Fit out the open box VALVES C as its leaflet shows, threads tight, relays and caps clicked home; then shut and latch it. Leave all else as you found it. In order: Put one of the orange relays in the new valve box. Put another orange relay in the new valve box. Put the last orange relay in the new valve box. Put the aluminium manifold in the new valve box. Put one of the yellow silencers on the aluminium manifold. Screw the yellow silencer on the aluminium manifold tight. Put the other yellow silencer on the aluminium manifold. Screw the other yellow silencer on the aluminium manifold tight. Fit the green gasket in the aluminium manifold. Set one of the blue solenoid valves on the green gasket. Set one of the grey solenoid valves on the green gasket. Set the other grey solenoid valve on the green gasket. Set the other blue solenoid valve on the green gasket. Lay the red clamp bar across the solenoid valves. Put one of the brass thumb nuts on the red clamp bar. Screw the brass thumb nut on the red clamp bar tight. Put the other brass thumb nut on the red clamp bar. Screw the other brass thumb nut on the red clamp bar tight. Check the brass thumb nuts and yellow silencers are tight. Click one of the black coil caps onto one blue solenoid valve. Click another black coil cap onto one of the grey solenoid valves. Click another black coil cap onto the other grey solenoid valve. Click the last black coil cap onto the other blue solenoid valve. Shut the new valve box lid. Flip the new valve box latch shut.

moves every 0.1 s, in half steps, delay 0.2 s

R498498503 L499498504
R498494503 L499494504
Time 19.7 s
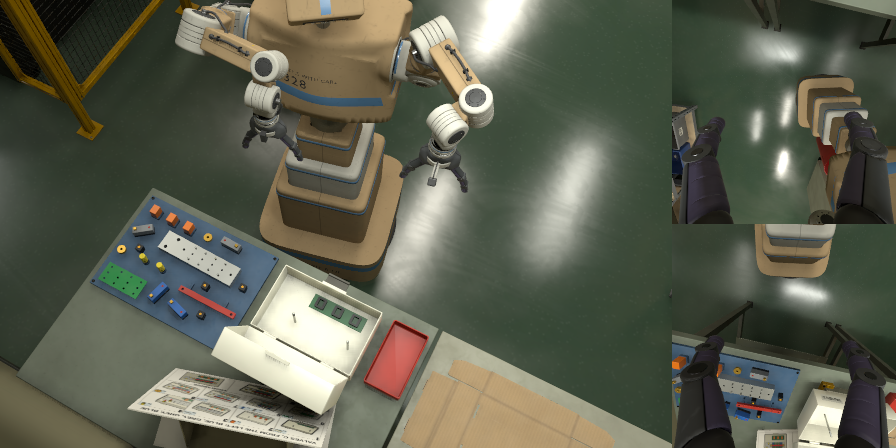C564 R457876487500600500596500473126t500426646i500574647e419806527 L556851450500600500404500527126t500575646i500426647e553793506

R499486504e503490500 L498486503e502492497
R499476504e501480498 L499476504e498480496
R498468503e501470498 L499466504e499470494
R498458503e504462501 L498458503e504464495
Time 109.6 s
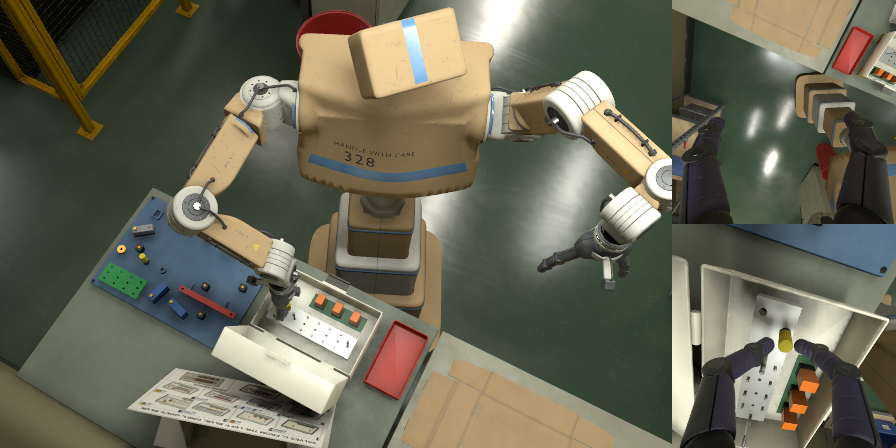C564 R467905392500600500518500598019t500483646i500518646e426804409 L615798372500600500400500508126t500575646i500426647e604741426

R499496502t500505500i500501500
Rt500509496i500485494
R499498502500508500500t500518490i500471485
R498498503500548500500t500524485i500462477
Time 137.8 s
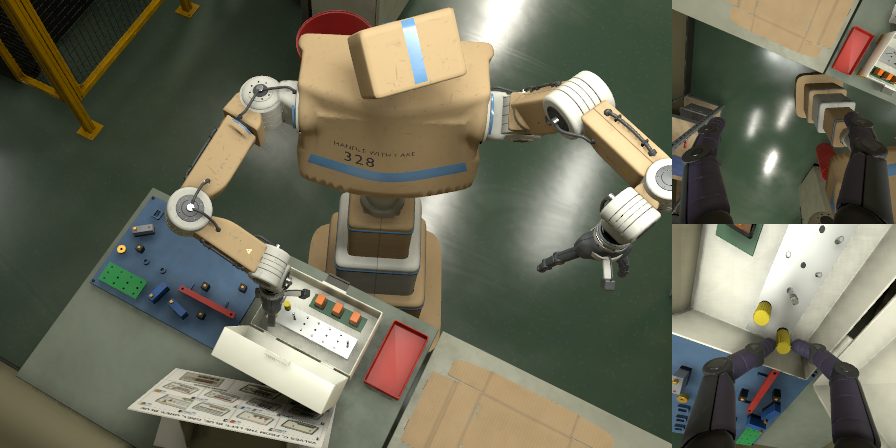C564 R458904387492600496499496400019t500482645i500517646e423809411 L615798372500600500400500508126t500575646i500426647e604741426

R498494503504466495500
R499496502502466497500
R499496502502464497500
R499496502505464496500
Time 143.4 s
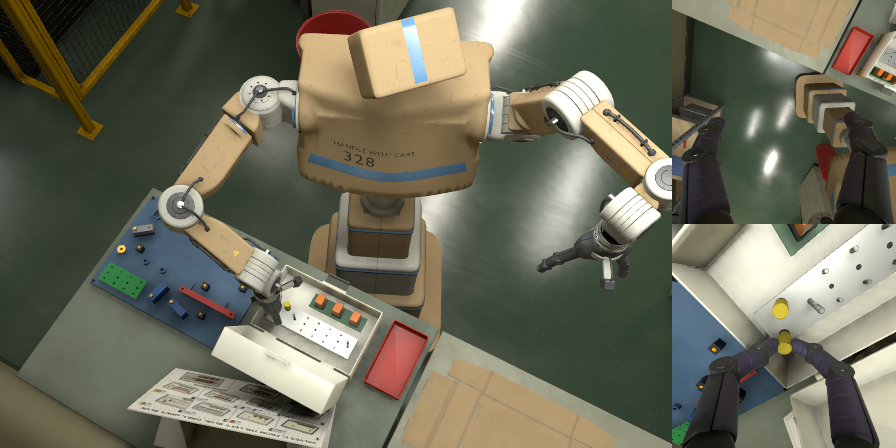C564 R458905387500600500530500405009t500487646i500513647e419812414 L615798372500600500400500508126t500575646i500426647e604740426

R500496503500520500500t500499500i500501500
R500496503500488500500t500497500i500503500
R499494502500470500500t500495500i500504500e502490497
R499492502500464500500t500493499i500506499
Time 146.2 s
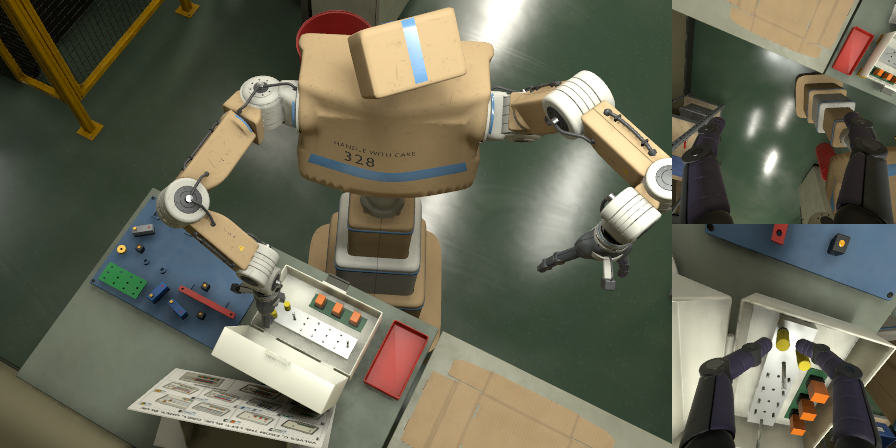C564 R458903387500600500512500599025t500479646i500521647e422800411 L615798372500600500400500508126t500575646i500426647e604740426

R500498503500392500500e498508499
R500496503498392499500
R500498503498394499500t500505500i500495500
R499502502500394500500e502504497
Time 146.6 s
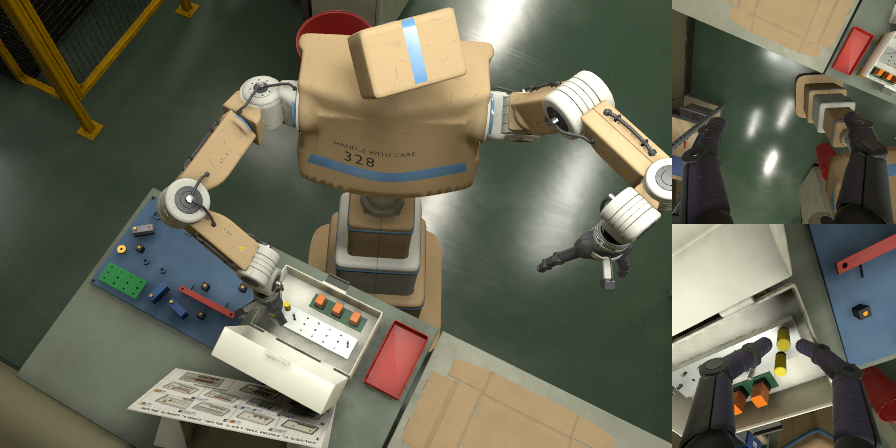C564 R458903387500600501435499576025t500479646i500521647e422801411 L615798372500600500400500508126t500575646i500426647e604740426

R499508502500398500500t500505500i500494500
R500506503498436499500t500505500i500494500
R500500503t500505500i500494500
R500498503500496500500t500501500i500498499
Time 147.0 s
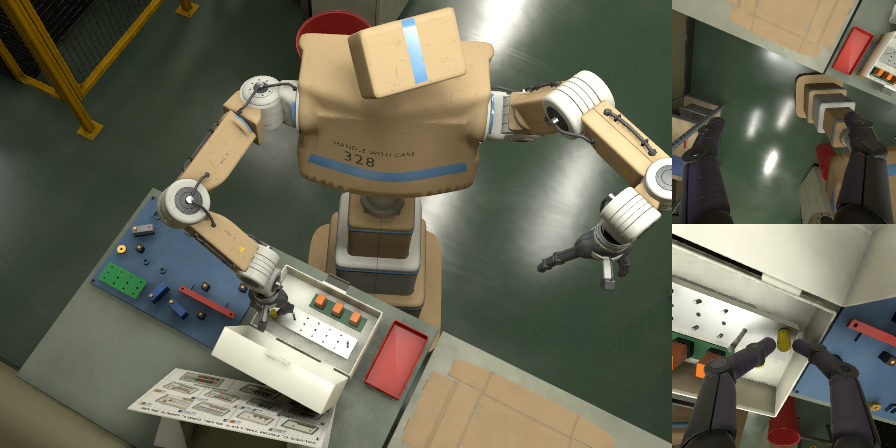C564 R458904387500600501400500507016t500484646i500516647e422801411 L615798372500600500400500508126t500575646i500426647e604741426

Rt500511495i500482492
Rt500521488i500468481
R500498503500508500500t500525486i500463477
R499496502499546502500
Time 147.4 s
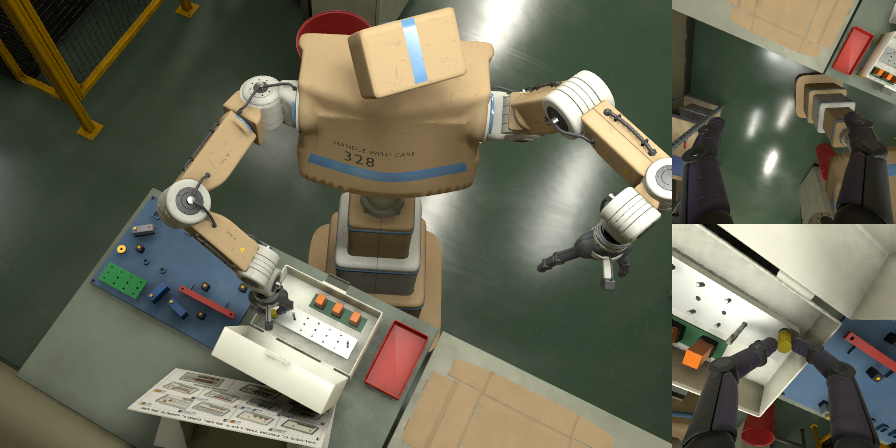C564 R458905387500600500400500497012t500486646i500514647e422801411 L615798372500600500400500508126t500575646i500426647e604741426

R499496502499588502500t500526485i500461474
R499496502500604500500t500525486i500463477
R499496502500606500500t500527485i500460474
R499496502500610500500
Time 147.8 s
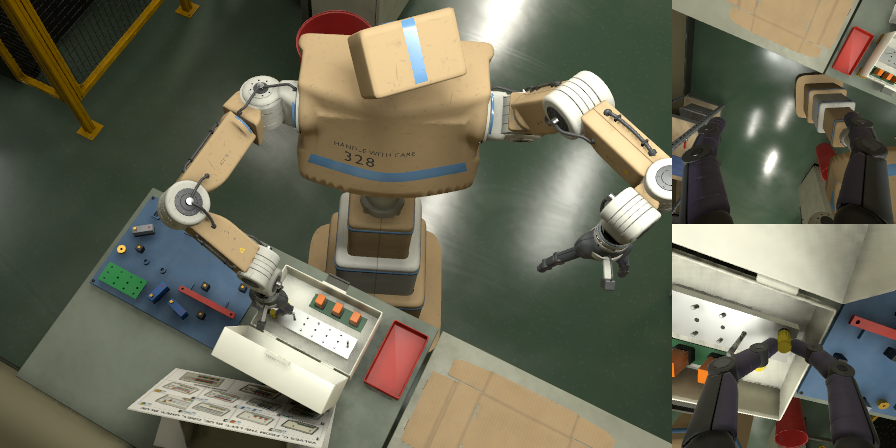C564 R458905387500600500405500531009t500487645i500513646e422803411 L615798372500600500400500508126t500575646i500426647e604741426

R499496502500610500500i500461474e495512504
R499496502499608502500
R498496503499606502500
R498496503500606500500
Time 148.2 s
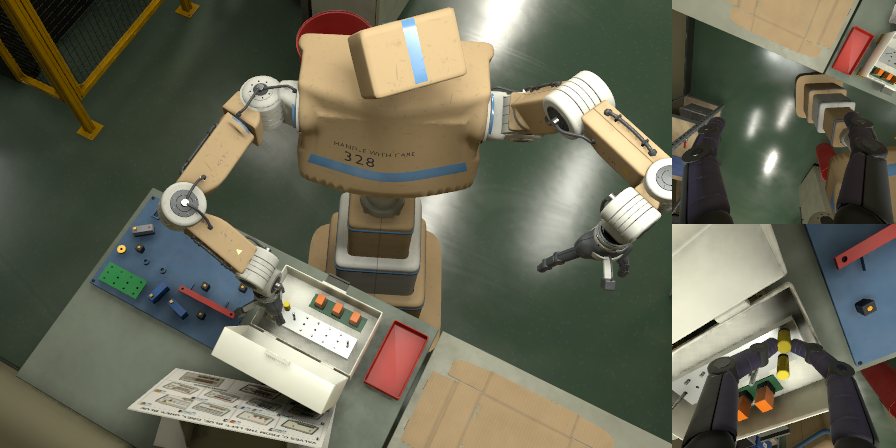C564 R458905387500600500458500591009t500487645i500512646e420806413 L615798372500600500400500508126t500575646i500426647e604741426

R499496504500608500500
R499496504500606500500e503510500
R498496506500610500500
R499496504500610500500
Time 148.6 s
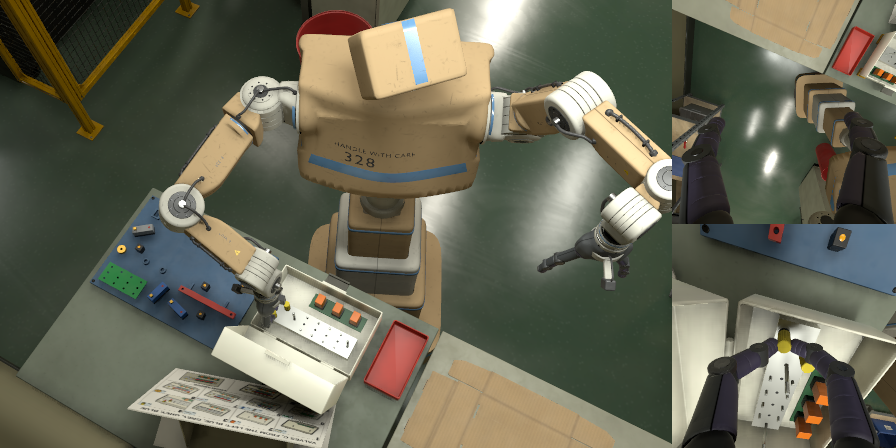C564 R458905387500600500536500593009t500487645i500512646e419810414 L615798372500600500400500508126t500575646i500426647e604741426

R498496503500608500500e500504500
R499496504500608500500e501498498
R499496504500608500500
R499496504501608498500t500526485i500462475e501496498
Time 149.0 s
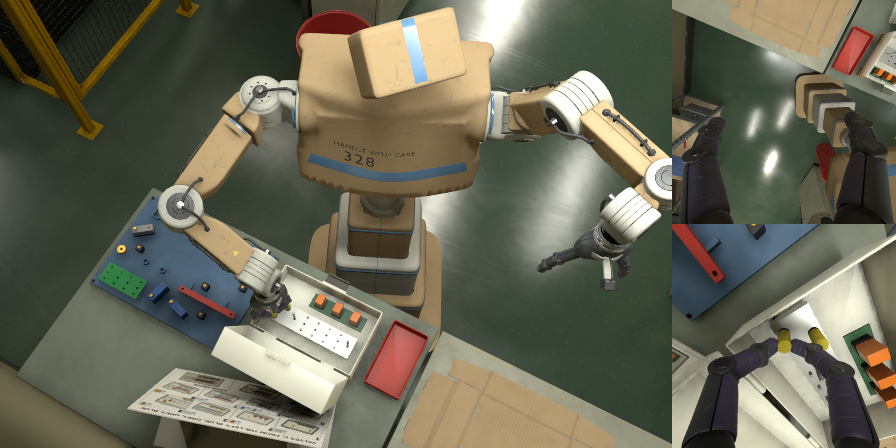C564 R458905387500600500593500536009t500487645i500513646e418812414 L615798372500600500400500508126t500575646i500426647e603740426

R501496506501608498500
R502496504500606500500e504504498
R502496504500608500500e506494495
R502496504500608500500
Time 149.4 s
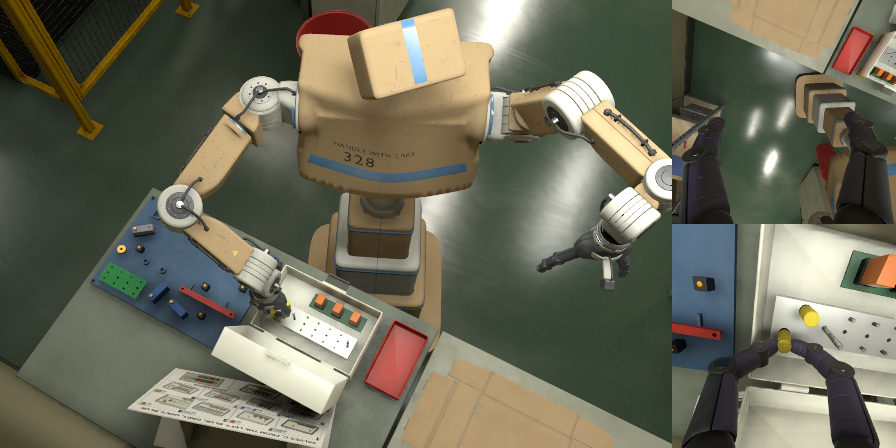C564 R458905387500600500590500457009t500487645i500513646e418812414 L615798372500600500400500508126t500575646i500426647e604741426

R502496504501608498500
R503496502501608498500e503512500
R503496502500600500500t500520490i500469483
R503496502500564500500t500507497i500489496
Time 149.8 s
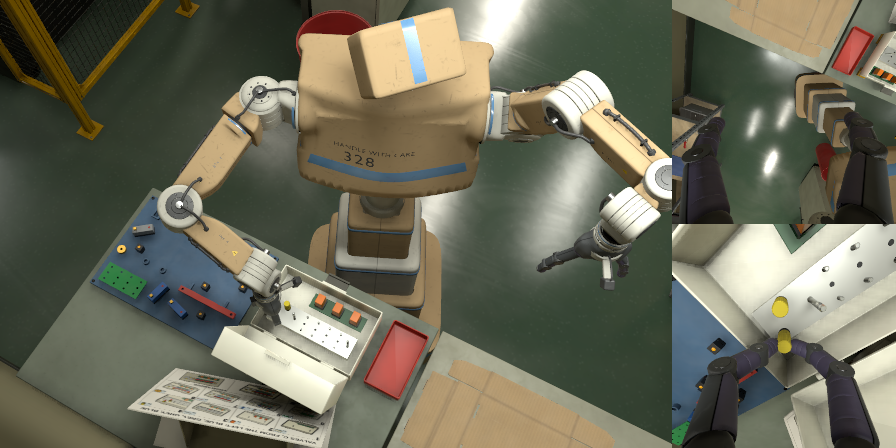C564 R457905387500600500529500404009t500487645i500513646e418813415 L615798372500600500400500508126t500575646i500426647e604740426

Rt500499500i500501500
R502494501500490500500t500497500i500503500
R502492501500472500500t500496500i500505500
R500498503500508500500t500494500i500506500
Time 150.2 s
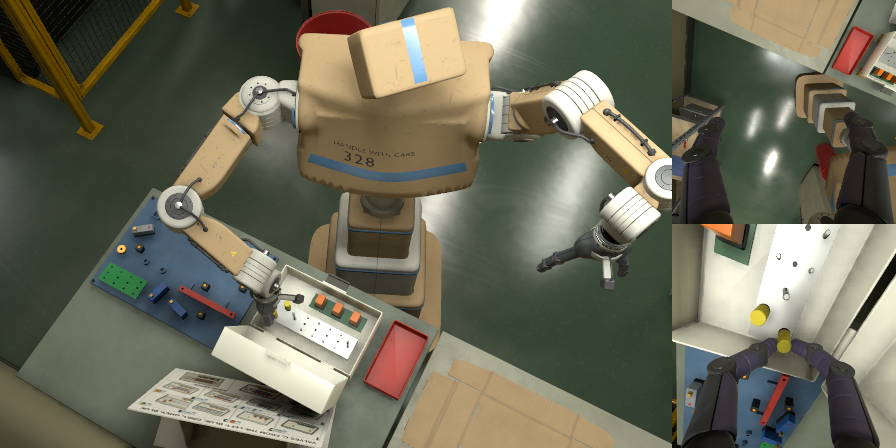C564 R458905387500600500482500402011t500486645i500514646e418814415 L615798372500600500400500508126t500575646i500426647e604740426

Rt500494500
Rt500497500
hold
R500498503
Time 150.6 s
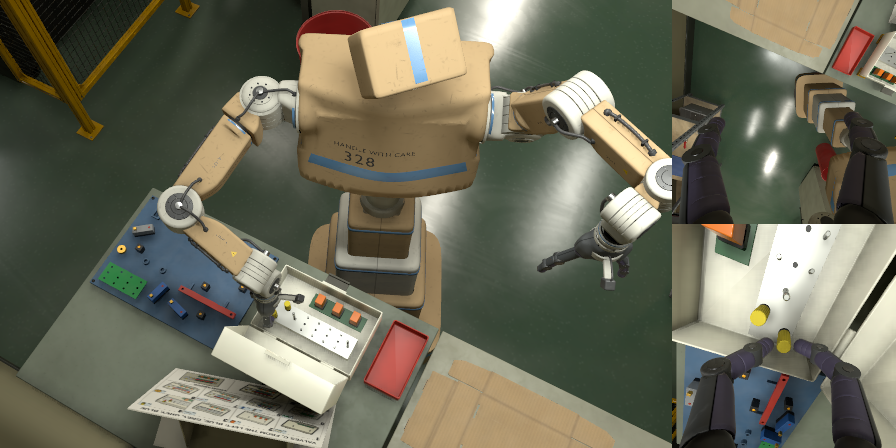C564 R458905387500600501482501402023t500480646i500519647e418815415 L615798372500600500400500508126t500575646i500426647e604740426

Rt500504500i500495500
hold
Rt500504500i500495500
Rt500504501i500495500
Rt500504501i500495500
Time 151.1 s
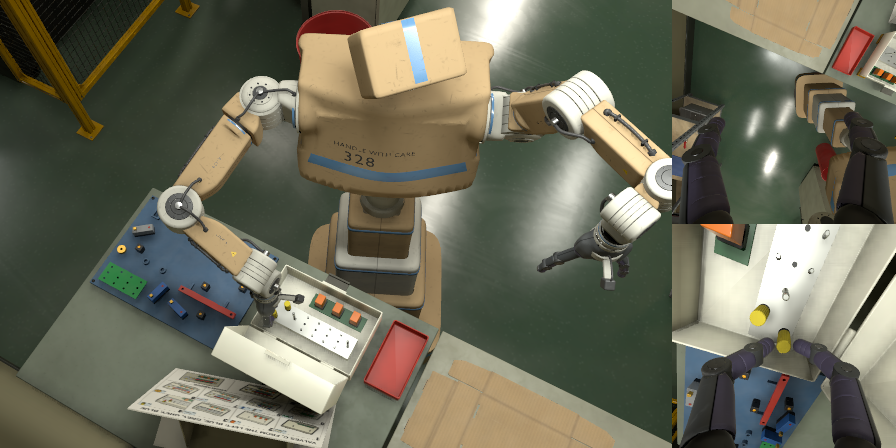C564 R458905387500600500482501402018t500482646i500517647e418815415 L615798372500600500400500508126t500575646i500426647e604740426

Rt500504500i500495500
Rt500505498i500492497
Rt500516492i500476487
Rt500525486i500463477
hold
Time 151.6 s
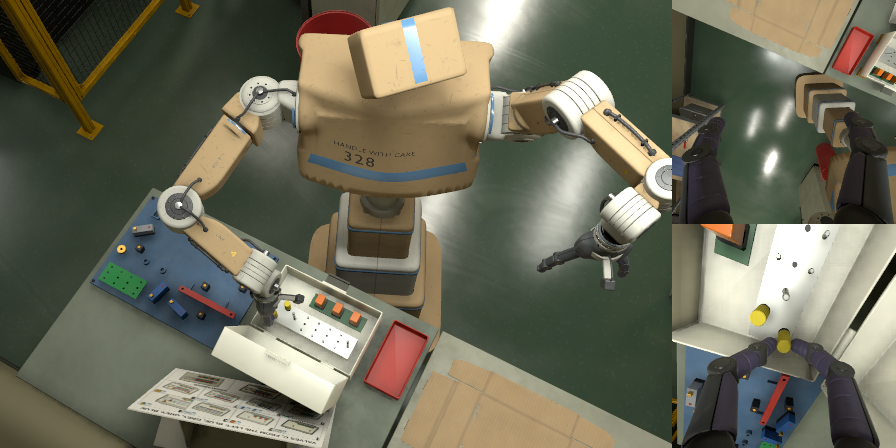C564 R458905387500600500482501402012t500485647i500514647e418815415 L615798372500600500400500508126t500575646i500426647e604740426

Rt500525486i500464477
Rt500526486i500463477
Ri500463476
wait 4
R503494502
hold
hold
hold
Rt500519490i500471484e502490497
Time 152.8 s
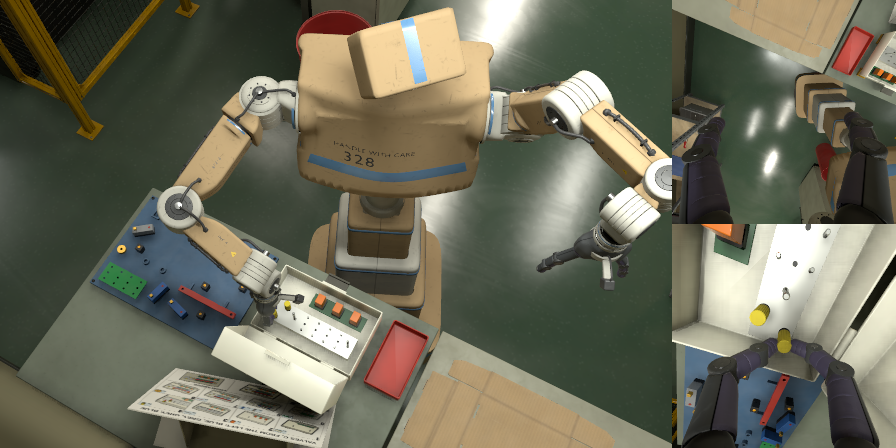C564 R458905387500600501482501402009t500487645i500512646e418815415 L615798372500600500400500508126t500575646i500426647e604740426

Rt500507497i500489496
R503494502500494500500t500499500i500501500
R503488502500456500500t500497500i500503500
R503484502500414500500t500495500i500504500
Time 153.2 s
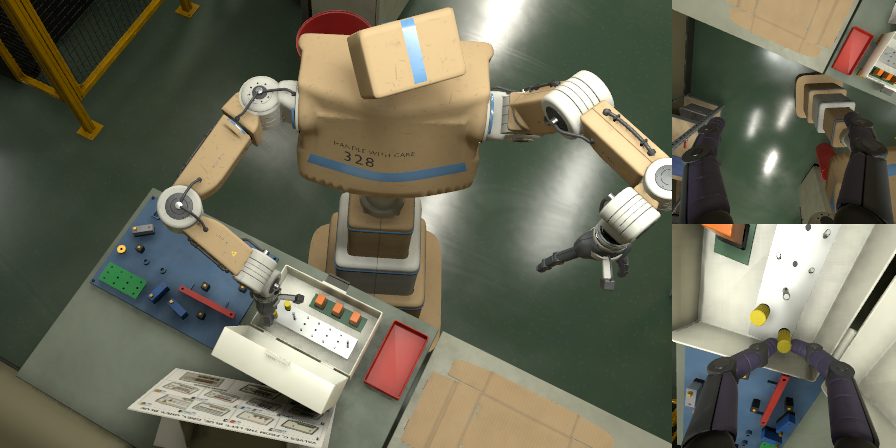C564 R458905387500600500482500402010t500486645i500513646e418814415 L615798372500600500400500508126t500575646i500426647e604740426

R503488502500394500500t500493500i500506499e505476494
R502494501498392499500t500495501
R500496503500390500500t500498500i500504500
R499496502500392500500
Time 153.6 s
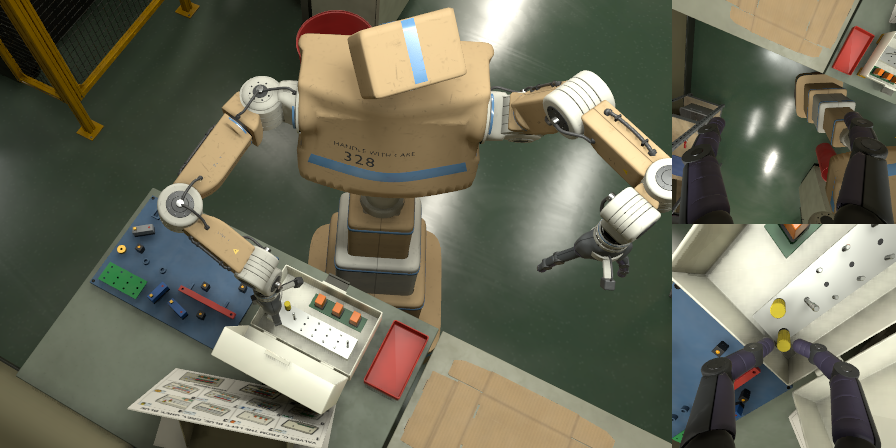C564 R458903387500600500544500410022t500480646i500518646e418810414 L615798372500600500400500508126t500575646i500426647e604741426

R499498502500392500500i500500501
R500498503500394500500e509482494
R500498503500390500500
R500498503500392500500
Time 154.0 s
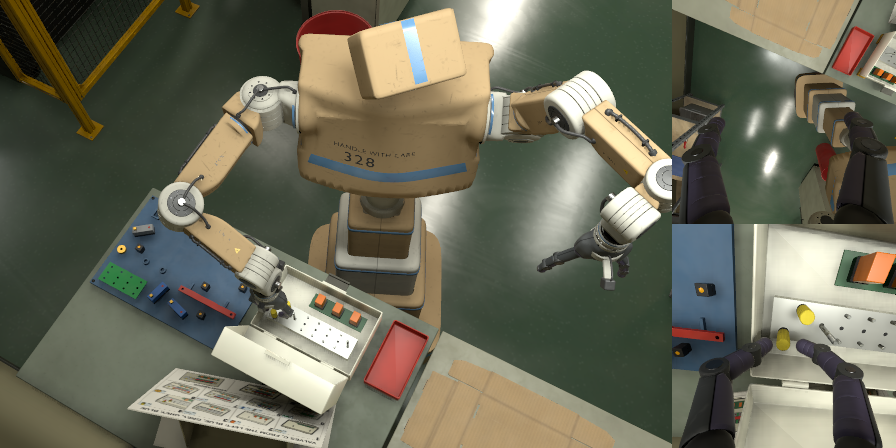C564 R458903387500600501596500471025t500479646i500521647e419808413 L615798372500600500400500508126t500575646i500426647e604741426

R500496503498394499500
R500496503498392499500e509480494
R499498502500390500500
R500498503500392500500
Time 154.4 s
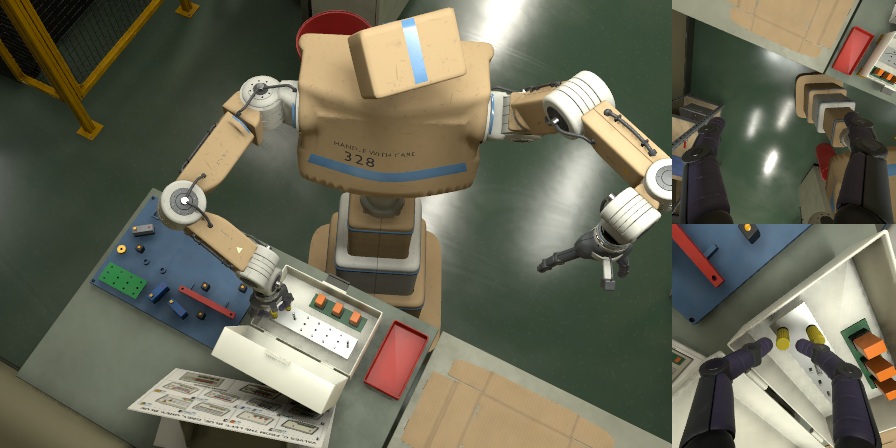C564 R458903387501600500586499550024t500480646i500520647e420804412 L615798372500600500400500508126t500575646i500426647e604741426

R500496503500392500500
R500496503498392499500
R500498503498394499500e504498498
R498498503499394502500
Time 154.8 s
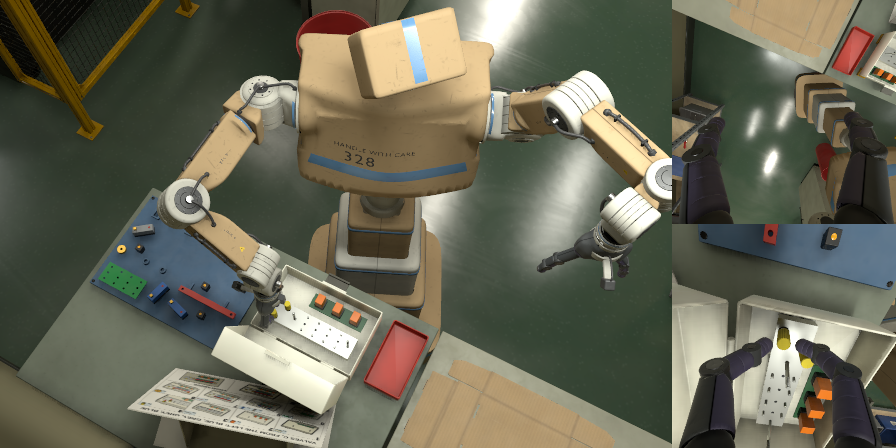C564 R458903387500600501521499598024t500480646i500520647e422801411 L615798372500600500400500508126t500575646i500426647e604740426

R499498502500394500500e501506498
R502496501500392500500
R499498504500392500500e501502498
R500498503498394499500t500504501i500494500
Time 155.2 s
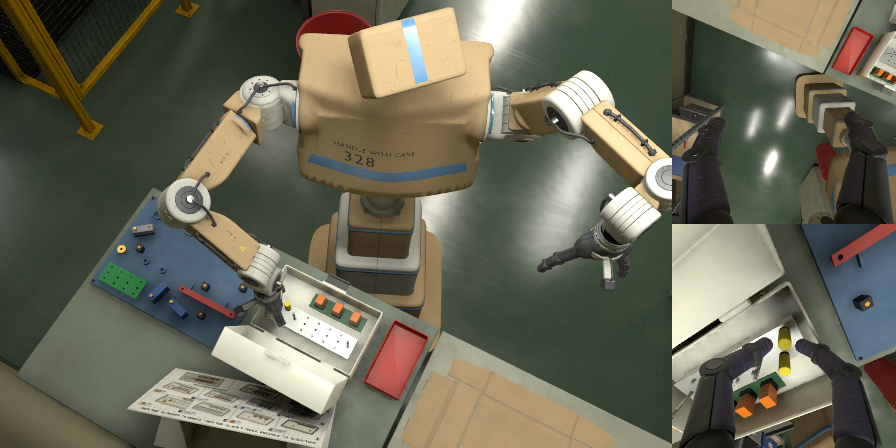C564 R458903387500600501443499582024t500480646i500520647e422800411 L615798372500600500400500508126t500575646i500426647e604740426

R500504503498392499500e500510500
R500506503500400500500t500504500
R499504502500438500500t500506500i500494500
R500500500500488500500t500506500i500499500
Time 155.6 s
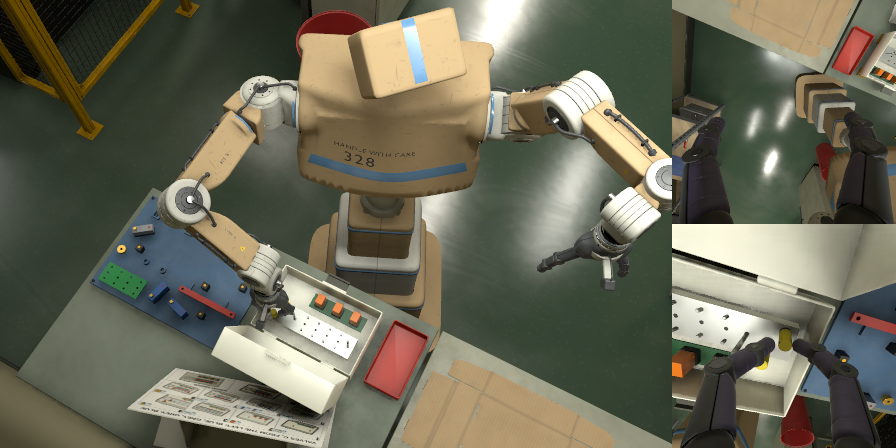C564 R458904387500600500401500515017t500483646i500516647e422800411 L615798372500600500400500508126t500575646i500426647e604741426

R500498503500540500500t500505500i500500499
R500498503500576500500t500505498i500489496
R498498503500572500500t500513493i500474488
R498498503500548500500t500521488i500464480
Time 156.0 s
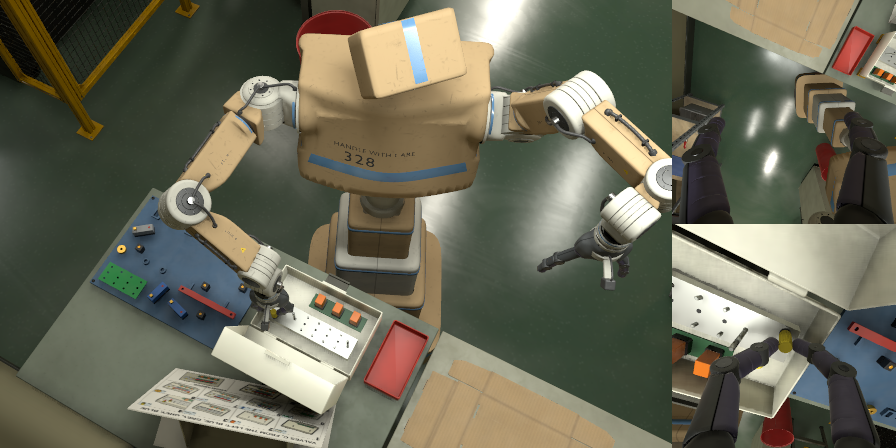C564 R458904387500600500402500520013t500487647i500516647e423801411 L615798372500600500400500508126t500575646i500426647e604741426

R500498503499538502500t500522488
R500498503499536502500i500467481
R500496503500534500500
R500496503500538500500
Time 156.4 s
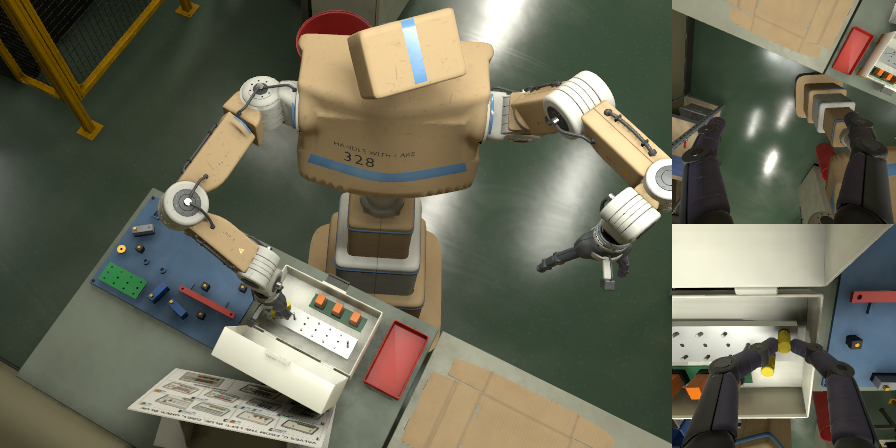C564 R458905387500600500416500555009t500487646i500513646e421804412 L615798372500600500400500508126t500575646i500426647e604741426

R500498503500562500500
R500496503500588500500
R500496503500600500500
R500498503500604500500e499510502
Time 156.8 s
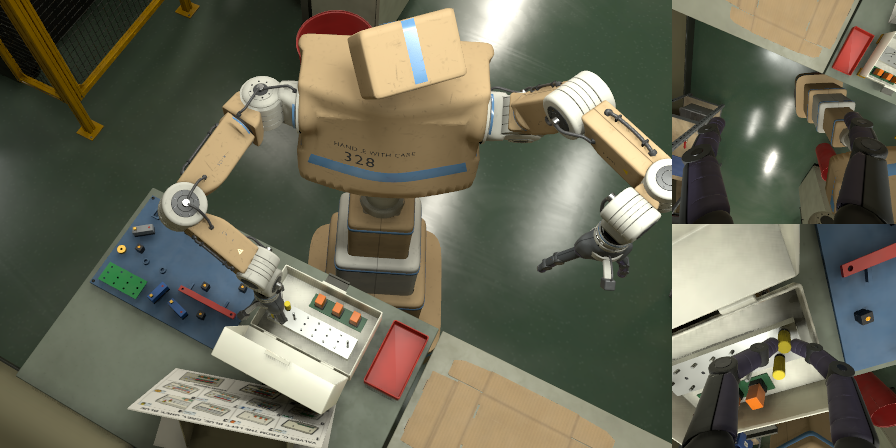C564 R458905387500600500445500584009t500487646i500513646e421805412 L615798372500600500400500508126t500575646i500426647e604741426

R500496503500604500500
R500496503500606500500
R500498503500604500500
R500496503500604500500e504512498
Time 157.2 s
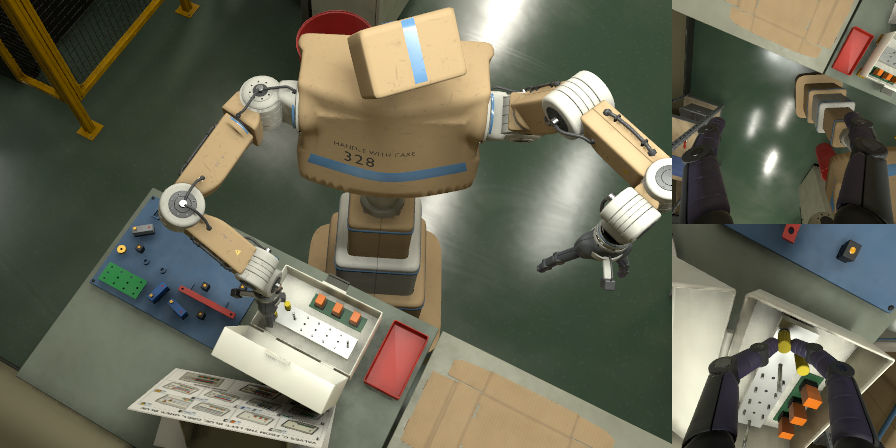C564 R458905387500600500521500598009t500487646i500513646e419808413 L615798372500600500400500508126t500575646i500426647e604740426

R500496503500604500500
R500498503500602500500
R502496504500602500500e505506496
R502496504500604500500
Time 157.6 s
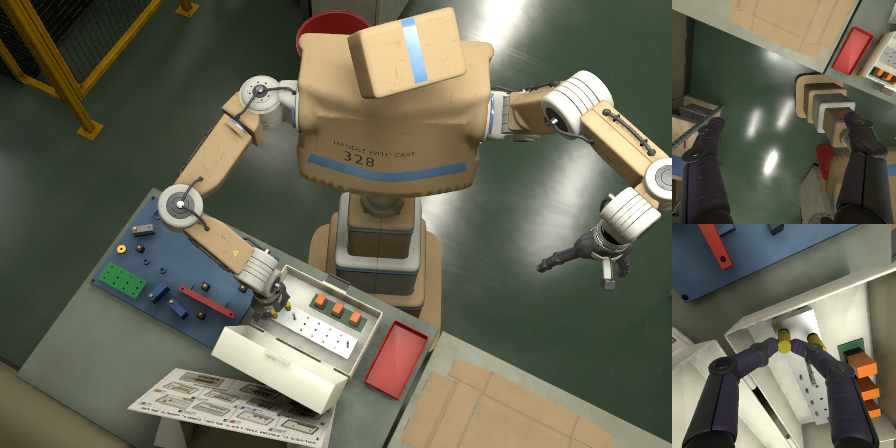C564 R458905387500600500584500554009t500487646i500513646e418811414 L615798372500600500400500508126t500575646i500426647e603740426

R502496504500606500500e508494493
R500496503500606500500
R502496504500604500500e505502496
R502498504500598500500t500517492i500475488e506496495
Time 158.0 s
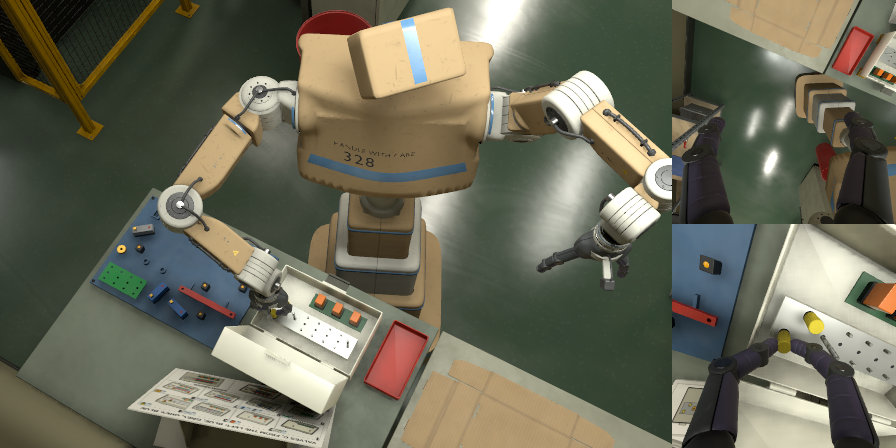C564 R458905387500600500598500478009t500487646i500513646e418812414 L615798372500600500400500508126t500575646i500426647e604740426

R502496504500562500500t500506498i500491497
R502496504500516500500t500499500i500501500
R502492501500462500500t500497500i500503500
R500488503500420500500t500495500i500505500
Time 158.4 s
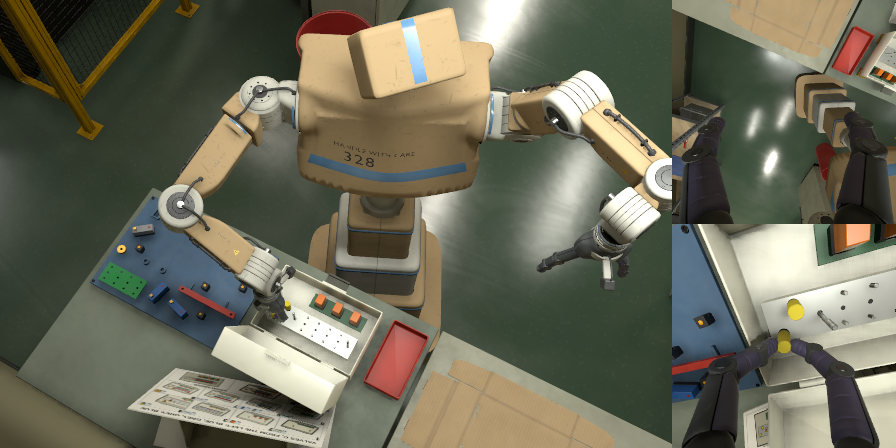C564 R458905387500600500571500429011t500486646i500513647e419811414 L615798372500600500400500508126t500575646i500426647e604741426

R500488503500404500500t500493499i500507499e508480493
R500494503500400500500i500505500e508480493
R500496500500402500500t500498500
R500498503500400500500
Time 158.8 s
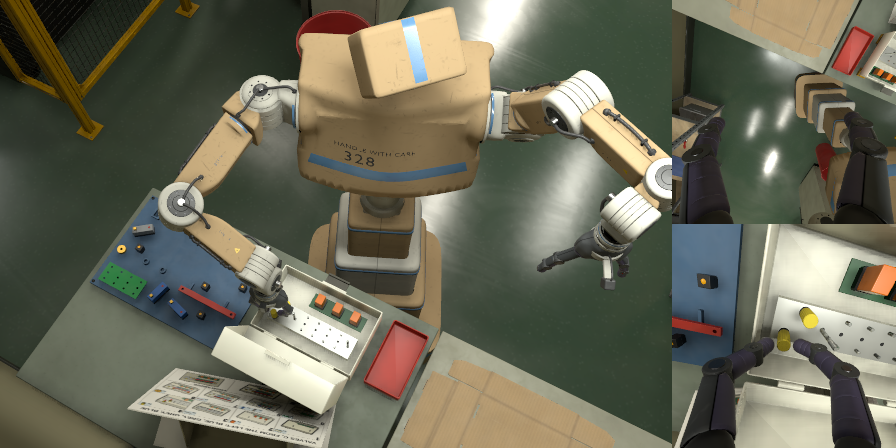C564 R458903387500600500598500479022t500480646i500519646e419808413 L615798372500600500400500508126t500575646i500426647e603740426

R500496503500404500500
R500498503500402500500t500505500i500495500
R500504503500400500500t500505500e511486496
R500508503500408500500t500505500i500495500
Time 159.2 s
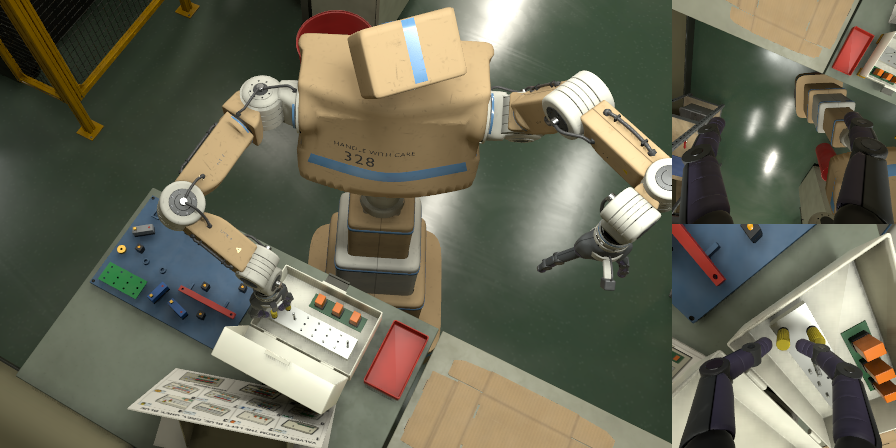C564 R458903387500600500586500551025t500479646i500520647e420806413 L615798372500600500400500508126t500575646i500426647e604740426

R500504503500444500500t500505500i500495500
Rt500501500i500495500
Rt500499500i500495500
Rt500507497i500491496
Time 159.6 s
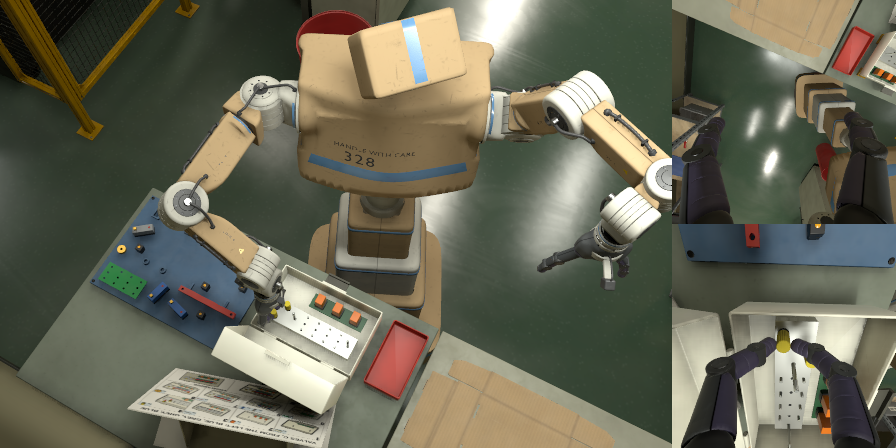C564 R458905387500600500547500588014t500484646i500515647e421804412 L615798372500600500400500508126t500575646i500426647e604741426

Rt500519491i500476487
Rt500529484i500464476
R499498502t500529484i500464476
R499498502i500463475
Rt500528484i500461474
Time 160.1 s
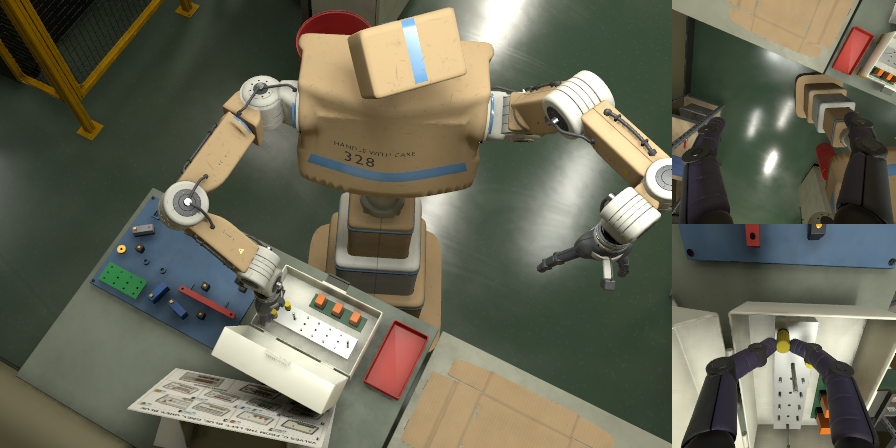C564 R458905387500600500548500588010t500486645i500512646e421804412 L615798372500600500400500508126t500575646i500426647e604741426

hold
hold
R499498502500522500500
R499498502500544500500
R499498502499552502500
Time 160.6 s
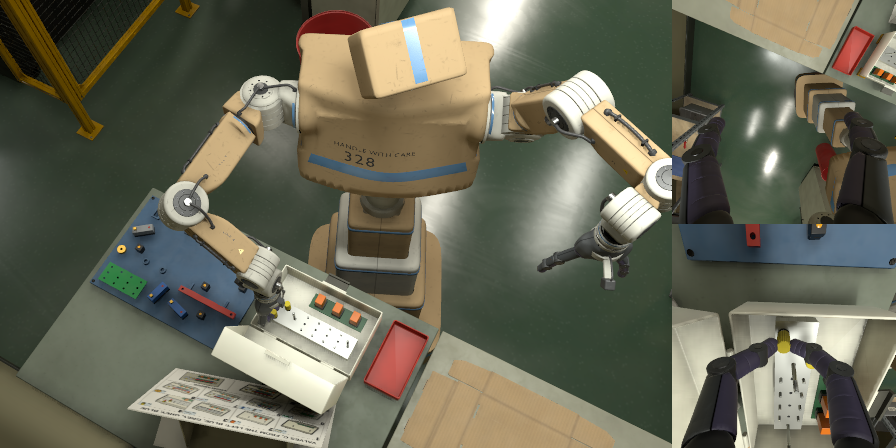C564 R458905387500600500550500587009t500487645i500512646e421804412 L615798372500600500400500508126t500575646i500426647e604741426

R499498502499552502500
R499498504500554500500
R499498504500554500500
R499498502500552500500e499504502
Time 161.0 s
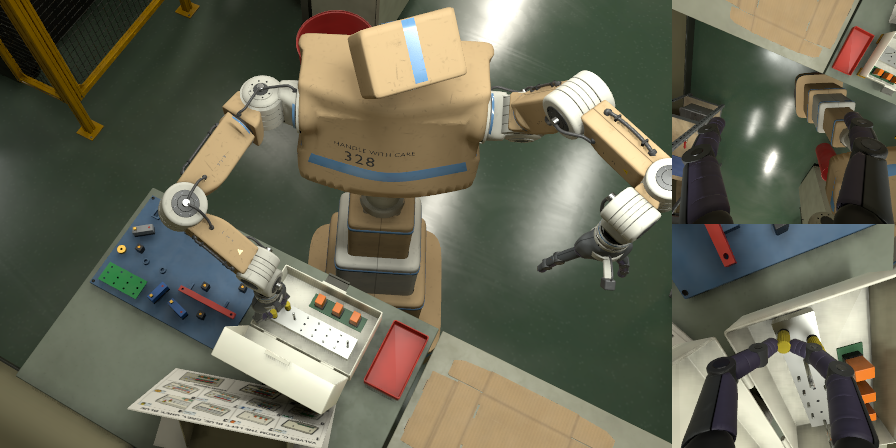C564 R458905387500600500579500561009t500487645i500512646e421806412 L615798372500600500400500508126t500575646i500426647e604741426

R499498502500550500500
R500498503500498500500
hold
hold
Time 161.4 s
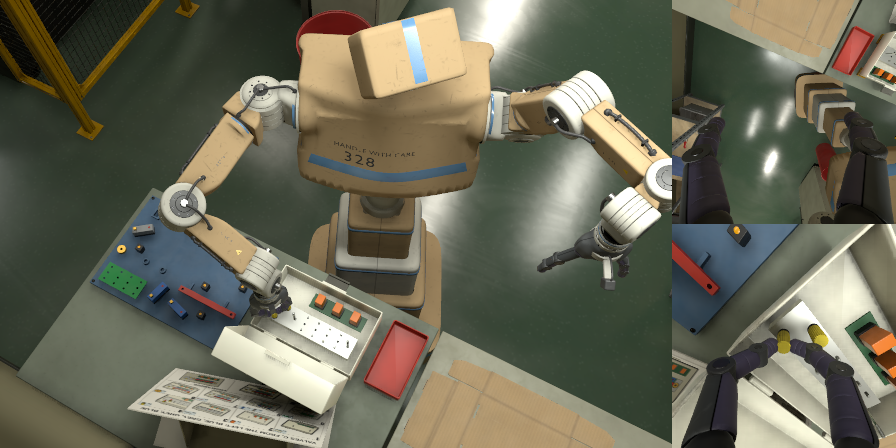C564 R458905387500600500595500532009t500487645i500512646e420807413 L615798372500600500400500508126t500575646i500426647e604741426

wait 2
Rt500525486i500464477
Rt500512495i500482492
Rt500499500i500500501
Rt500497500i500502500
Rt500496500i500504500
Rt500494500i500507499
Rt500494500i500508500
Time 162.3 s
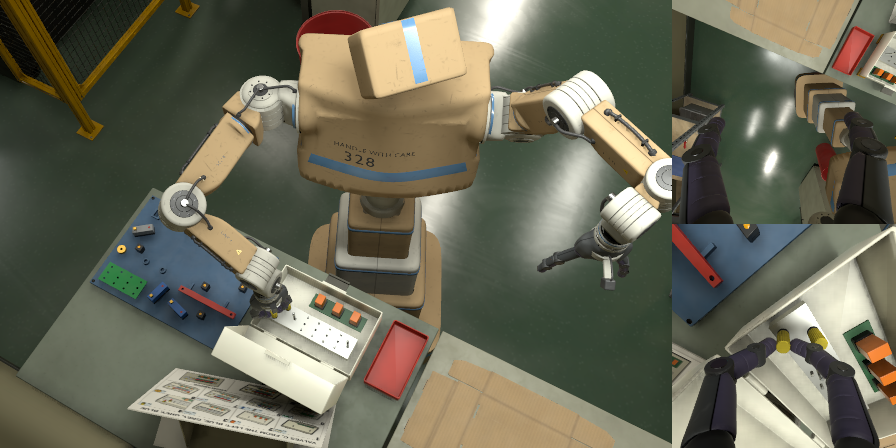C564 R458905387500600501591500541013t500484645i500514647e420807413 L615798372500600500400500508126t500575646i500426647e604741426

Rt500497501i500509501
Ri500510501
Ri500510502
R502496504i500510502
R498478506500498500500i500510503
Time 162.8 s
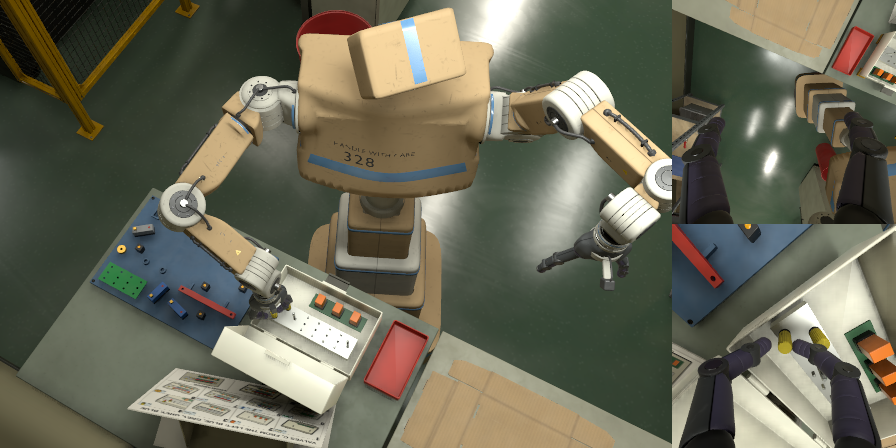C564 R458905387500600501591500541022t500479646i500517645e420807413 L615798372500600500400500508126t500575646i500426647e604741426

R488456509500496500500t500498500i500513502
R455456516500492500500t500486500i500518500
R412472527500484500500t500481500i500516499
R388492533500480500500i500510499
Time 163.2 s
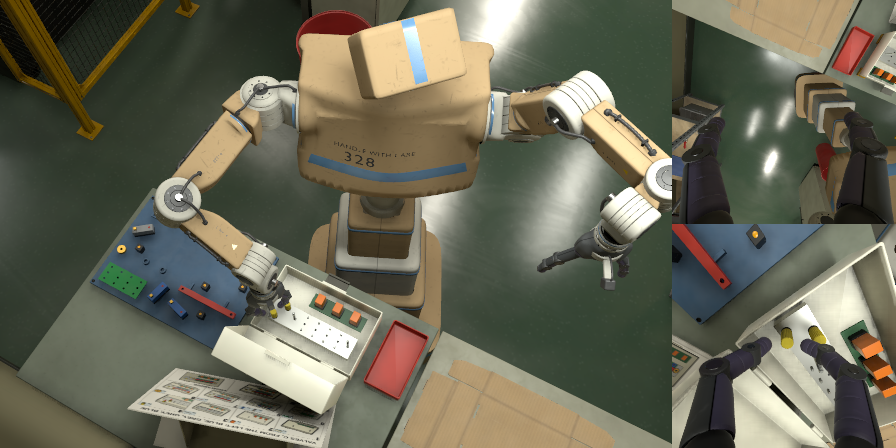C564 R456899388501600500590499543034t500478646i500528647e418804414 L615798372500600500400500508126t500575646i500426647e604741426

R384502535500480500500
R384508535499480502500
R385510536499480502500e451498571
R388510536499480502500
